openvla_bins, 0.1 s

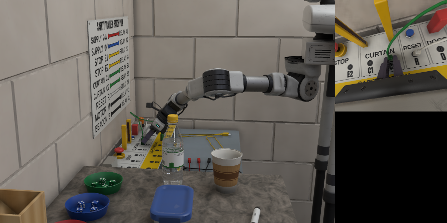R -100 126 1844, -62 74 27, 13 -24 96, 12. Base. Camera 641, 0 -97 -25

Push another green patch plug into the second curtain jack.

128 128 128 128 128 128 60 128 128 128
